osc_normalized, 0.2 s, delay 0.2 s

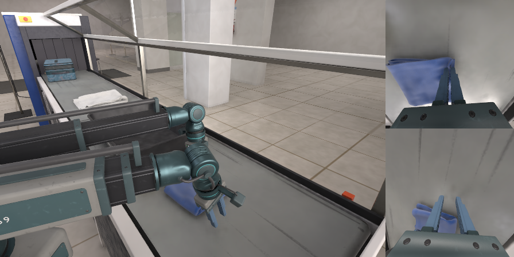R 319 -618 37, 26 -20 -95, -77 55 -33, 30. L 535 -543 27, -9 -12 -99, 81 -59 0, 4. Camera -139 -611 529, 90 13 -42, 13 -99 -1

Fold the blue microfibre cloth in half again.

[0.000, 0.000, 0.000, 0.000, 0.000, 0.000, 0.26, -0.018, 0.015, -0.001, 0.000, 0.000, 0.000, 0.94]
